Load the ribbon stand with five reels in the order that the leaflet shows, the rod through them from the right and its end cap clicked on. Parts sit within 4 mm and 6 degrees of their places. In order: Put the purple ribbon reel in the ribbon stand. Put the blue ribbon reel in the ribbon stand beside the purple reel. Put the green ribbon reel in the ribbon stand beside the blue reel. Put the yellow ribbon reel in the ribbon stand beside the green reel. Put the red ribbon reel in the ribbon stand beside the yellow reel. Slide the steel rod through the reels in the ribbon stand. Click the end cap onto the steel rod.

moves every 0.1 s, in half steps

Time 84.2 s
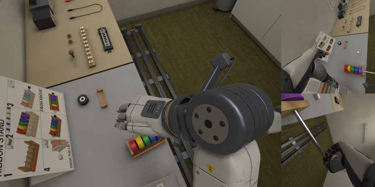C562 R556693319549584526453500589014t516532624i525561625m504560624r491540558l481535560e627641294 L503596279500600500590500456096t515512623i521394624m504394625r487393622l472396602e530596201

R456498476
R448498472
R438500469
R437500468
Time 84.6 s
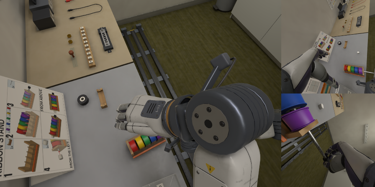C562 R546693314549583526453500589014t516532624i525561625m504560624r491540558l481535560e617640289 L502596279500600500590500456096t515512623i521394624m504394625r487393622l472396602e530596201

R437500468500498500500
R439500467
R441500470
R445498472
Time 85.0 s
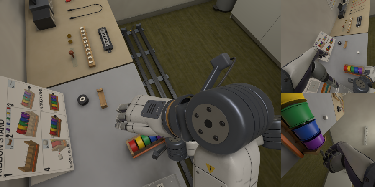C562 R534693308549583526453500588014t516532624i525561625m504560624r491540558l481535560e604637282 L502596279500600500590500456096t515512623i521394624m504394625r487393622l472396602e530596201

R454498477
R465500481
R475500487
R481498489
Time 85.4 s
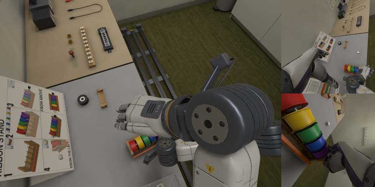C562 R526693304549583526453500588013t516532624i525561625m504560624r491540558l481535560e596634277 L502596279500600500590500456096t515512623i521394624m504394625r487393622l472396602e530596201

R491498495
hold
hold
R500500500
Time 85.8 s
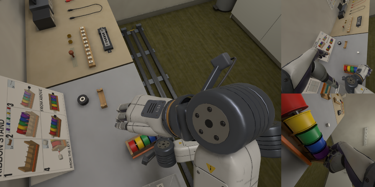C562 R525693304549583526453500588014t516532624i525561625m504560624r491540558l481535560e595633277 L503596279500600500590500456096t515512623i521394624m504394625r487393622l472396602e530596201

R503500500
R503500500
R503500500502500499500
hold
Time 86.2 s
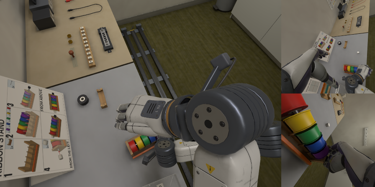C562 R526693304549583526453500588014t516532624i525561625m504560624r491540558l481535560e595634277 L503596279500600500590500456096t515512623i521394624m504394625r487393622l472396602e530596201

hold
hold
R496500498
R493500498
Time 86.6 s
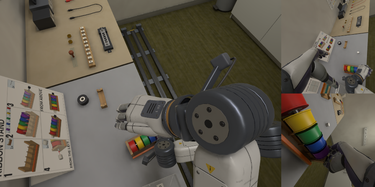C562 R526693304549583527453500588013t516532624i525561625m504560624r491540558l481535560e595634277 L503596279500600500590500456096t515512623i521394624m504394625r487393622l472396602e530596201

R491498495
R491498495
hold
hold
